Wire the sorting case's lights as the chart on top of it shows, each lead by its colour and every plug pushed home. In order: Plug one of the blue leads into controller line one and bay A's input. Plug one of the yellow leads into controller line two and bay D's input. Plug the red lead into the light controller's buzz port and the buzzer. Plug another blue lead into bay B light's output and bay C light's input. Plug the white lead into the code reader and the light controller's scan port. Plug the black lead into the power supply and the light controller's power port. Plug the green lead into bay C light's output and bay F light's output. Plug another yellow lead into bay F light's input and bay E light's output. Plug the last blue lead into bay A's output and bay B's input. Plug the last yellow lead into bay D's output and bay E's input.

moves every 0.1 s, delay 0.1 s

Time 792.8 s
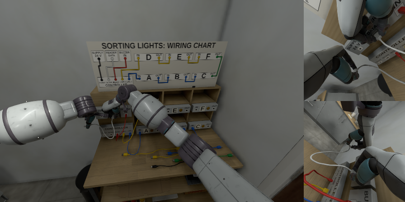C530 R436620404491593534400492496002t524541653i524572655m509556579e548607323 L402623386461592499526510404002t523458653i526427655m509444578e348568279 E500529

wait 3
R501501505
hold
R501501506
R502502507t501530488
R502502508
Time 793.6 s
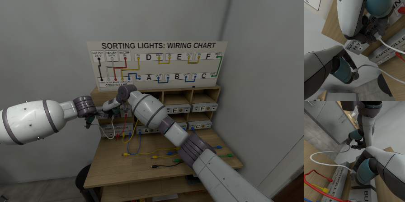C530 R436620404491593534400492496002t524541653i525572655m509556579e548607323 L402623386461592499526510404002t523458653i526427655m509444578e348568279 E500529

hold
R501501507
R500502508
R500502508
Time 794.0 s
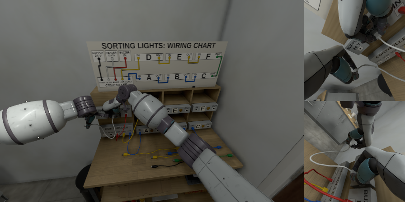C530 R436620405491594534400492496002t523541653i525572655m509556579e548606323 L402623386461592499526510404002t523458653i526427655m509444578e348568279 E500529

R500503509
R501503510
Ri505470486
hold
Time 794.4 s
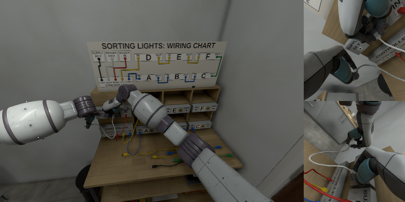C530 R436620406491594534400492496002t524541653i525571655m509556579e547606324 L402622386461592500526511404002t523458653i526427655m509444578e348568280 E500529

hold
hold
hold
R500503510
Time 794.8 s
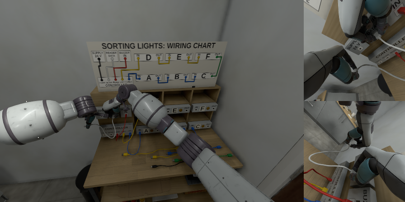C530 R436620406491594534400492496002t524541653i526571655m509556579e547606324 L402623386461592500526510404002t523458653i526427655m509444578e348568280 E500529

R500504510
hold
R501504510
hold
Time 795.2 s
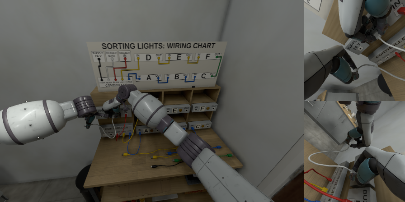C530 R436620406491594534400492496002t525541653i526571655m509556579e547606324 L402622386461592500526511404002t523458653i526427655m509444578e348568280 E500529

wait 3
R500503509
R500503508
R500503507
R501502505
R501502504
R500501503
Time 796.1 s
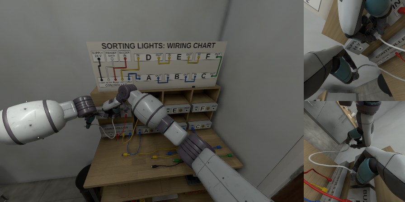C530 R436620405491593534400492496002t524541653i526571655m509556579e548606323 L402623386461592499526510404002t523458653i526427655m509444578e348568279 E500529

R500501501
R500501501
R500501501
hold
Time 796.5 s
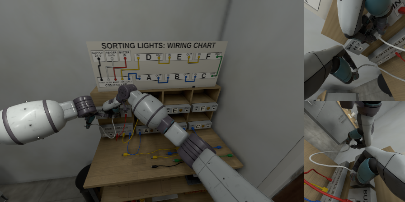C530 R436620404491593535400492496002t523541653i525571655m509556579e548607323 L402623386461592499526510404002t523458653i526427655m509444578e348568279 E500529

hold
R500501500
hold
R500501500t503527490i504473488m500500499
Rt503522493i503477491
Rt503521493i503478491
Rt502515496i502485495
Rt502514496i502486495
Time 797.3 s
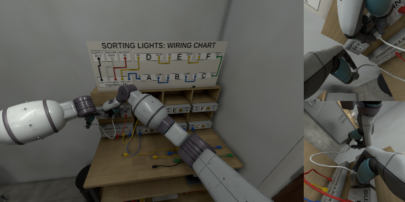C530 R436620404491593535400492496003t522540653i524572655m509556578e548607323 L402623386461592499526510404002t523458653i526427655m509444578e348568279 E500529

Rt502510497i502489496
Rt501504499i501496499
Rt500500499i500499500
Rt500499500i500501500
hold
Ri500501499
R500500500t500498500i499502500
Rt500494500i499508500m500498503
Rt500493500i499509500m500499506
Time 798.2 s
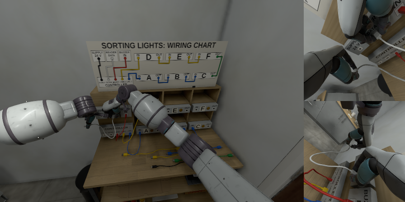C530 R436621404491593535400492497009t522536653i524577655m509555579e548607323 L402623386461592499526510404002t523458653i526427655m509444578e348568279 E500529

Rt499496500i499506500m500499510
Rt499500500m500500508
Rm500500504
Rm500500503
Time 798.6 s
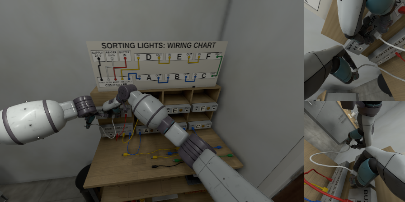C530 R436621404491593535400492497015t521533653i523583655m509554589e548607323 L402623386461592499526510404002t523458653i526427655m509444578e348568279 E500529

Rm500500503
hold
Rm500500503
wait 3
R501499499
R501497499 L500500499499502500500
R501496499 L500500498499503501500
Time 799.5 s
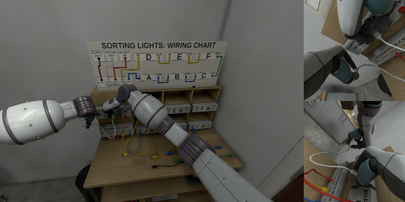C530 R436620404491593535400492496015t521533653i523583655m509554593e549607323 L402623386461592499526510404002t523458653i526427655m509444578e348568279 E500529

R500494499 L499500498499503501500
R501493498 L499501498498504501500
R501492498 L498501498497505502500
R501491498 L498501498497506502500
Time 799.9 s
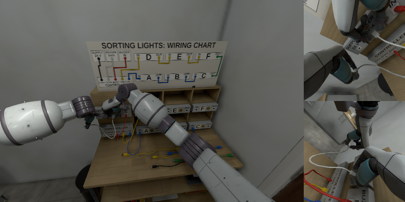C530 R437618403491593535400492497015t521533653i523583655m509554593e549606323 L402623385460591499520508402002t523458653i526427655m509444578e347567277 E500529

R502489497 L499501498497506502500
R502487496 L499500497496507502500
R503486496 L499501497496509503500
R504486496500501500500 L498501497496510503500
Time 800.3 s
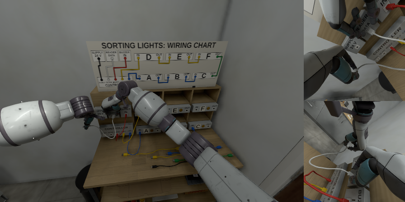C530 R437613402491593535400492496015t521533653i523583655m509554593e550605324 L401623384457590499512504401002t523458653i526427655m509444578e346567276 E500529

R507489494500502500500 L498503497497510502500
R510492492499503501500 L498503497499511501500
R512494490499503501500 L499505497500513500500
R513495488500504500500 L499505497500514500500
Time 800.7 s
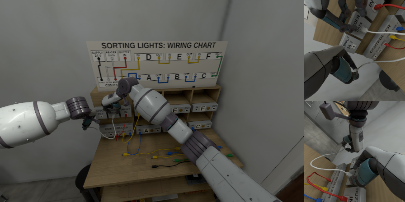C530 R441608399492593535400491500015t521533653i523583655m509554593e554605323 L400624383453588503494500400002t524458653i526427655m509444578e343566271 E500529

R514495488500504500500 L499505497500514499500e492495484
R514496489500504500500 L499505497500514499500
R514496490499504500500 L499505497500513499500
R514496491499505500500 L499507497500513499500
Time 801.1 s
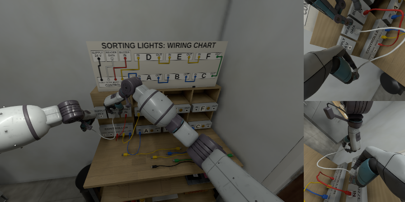C530 R447606394493593536401491506015t521533653i523583655m509554593e560608322 L400627382455588513473500404002t524458653i526427655m509444578e340565265 E500529

R513495490499504500500 L498506498500514500500
R513495490500504500500 L498505498501514500500
R515495490500504500500 L498505498501514499500
R515495489499504501500 L499505498500514499500
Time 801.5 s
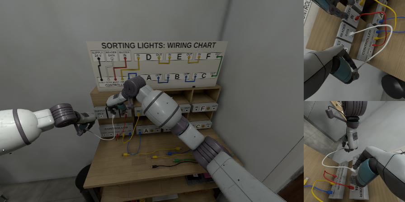C530 R453604390495593536401490512015t521533653i523583655m509554593e566610320 L400629381458588522455500411002t524458653i526427655m509444578e338564258 E500529

R515495489499505500500 L498505498500513499500
R514496490500505500500 L498505498500513499500
R514496490500504500500 L499506498500514500500
R514496490499504500500e519496499 L499506498500514500500
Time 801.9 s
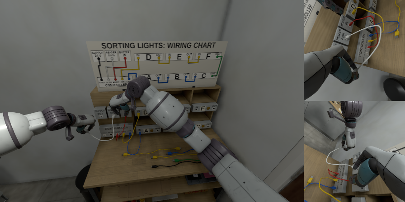C530 R459602385497593536402489519015t521533653i523583655m509554593e571612319 L399631381464588530438501422002t524458653i526427655m509444578e336563254 E500529

R513499488499505500500 L500508498500513500500
R512503486500507500500 L500509499500513499500
R509513481499509501500 L503515500499512499500
R507518478499511501500 L504517502500511500500
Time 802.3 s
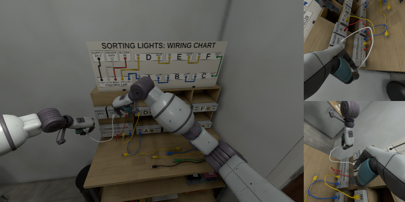C530 R464602381499594535404489526015t521533653i523583655m509554593e576613318 L400634381469588536425501434002t524458653i526427655m509444578e335563252 E500529

R507523476499512501500 L506520503500511500500
R507524475499512501500 L508520503500511500500e503501508
R507524475500513501500 L508520503500511500500
R507524475500513501500 L508520502500511500500
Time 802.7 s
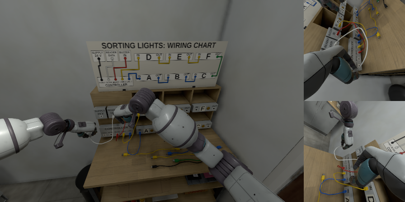C530 R467612369503594534411488544015t521533653i523583655m509554593e581624309 L403643382476588541414500449002t524458653i526427655m509444578e337565256 E500529

R507526474499512500500 L507522501500511499500
R506525475499512500500 L507520503500511499500
R505523475499513501500 L507519503500510500500
R505524476499513501500e504513488 L507520502500510500500
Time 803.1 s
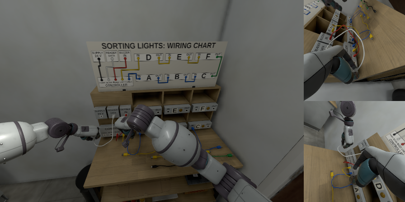C530 R471623359508594532421486560015t521533653i523583655m509554593e582634301 L406652384483588544407501463002t524458653i526427655m509444578e338568260 E500529

R504523479500513500500 L508517502500510500500
R502522485500513500500 L508514504500508500500
R497522491499513501500e489514490 L509510506500506500500
R495521496499513501500 L509506508500504500500
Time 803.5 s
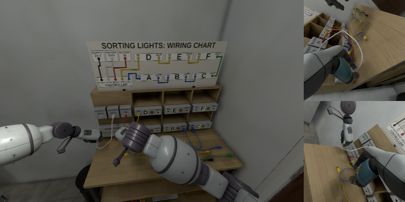C530 R472632351512595529434486574015t521533653i523583655m509554593e581639296 L410659385489588546403501475002t524458653i526427655m509444578e340571263 E500529

R494520500499513500500 L509505508500503500500e506502513
R494520501499514500500 L509505508500503500500
R493520501500514501500 L510504507500503500500
R493521500500513501500 L509505506500503500500
